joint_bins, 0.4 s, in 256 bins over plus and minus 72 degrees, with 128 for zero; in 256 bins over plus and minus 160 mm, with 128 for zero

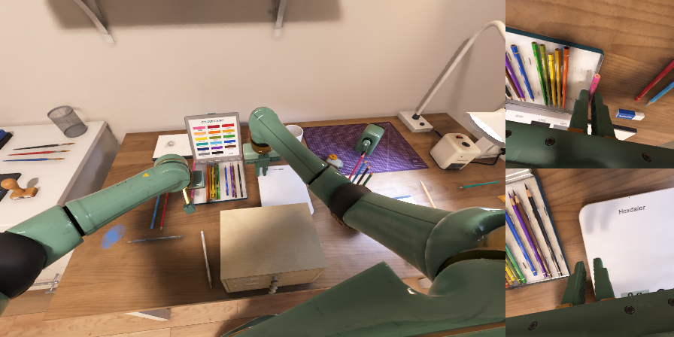R joints 42 15 -25 78 75 -133 84, 532 -221 82, 0 0 -100, -24 -97 0, 12. L joints 68 10 -90 69 61 -70 -105, 582 11 58, 44 -11 -89, 25 97 0, 6. Torso joints 343. Base. Head -22 50. Camera 136 -29 625, 59 -24 -77, -38 -93 0

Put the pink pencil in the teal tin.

128 128 128 128 128 128 128 29 127 126 128 124 127 130 127 1 128 128 128 128 128 128
